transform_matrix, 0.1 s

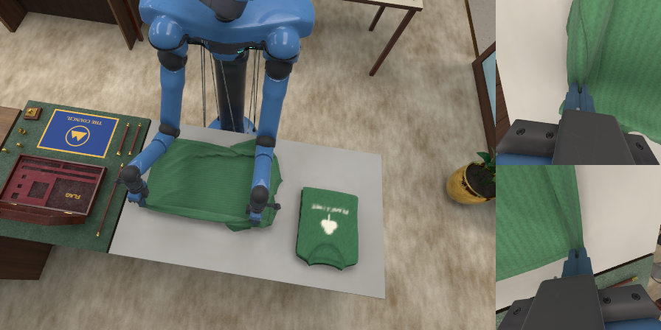R 593 -353 62, 27 -2 -96, 96 -9 27, 4. L 637 173 62, 28 -3 -96, -96 9 -28, 4. Base. Camera 917 108 1396, -39 1 -92, -7 100 4
right matrix: 0.092 0.957 0.274 0.593 0.996 -0.090 -0.021 -0.353 0.005 0.275 -0.961 0.062; gripper: 0.004
left matrix: -0.090 -0.957 0.276 0.637 -0.996 0.085 -0.028 0.173 0.004 -0.278 -0.961 0.062; gripper: 0.004
base: 0.000 0.000 0.000

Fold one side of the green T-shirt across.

right matrix: 0.092 0.936 0.341 0.581 0.996 -0.086 -0.034 -0.352 -0.003 0.343 -0.939 0.068; gripper: 0.000
left matrix: -0.090 -0.936 0.339 0.626 -0.996 0.084 -0.031 0.174 0.000 -0.341 -0.940 0.068; gripper: 0.000
base: 0.000 0.000 0.001
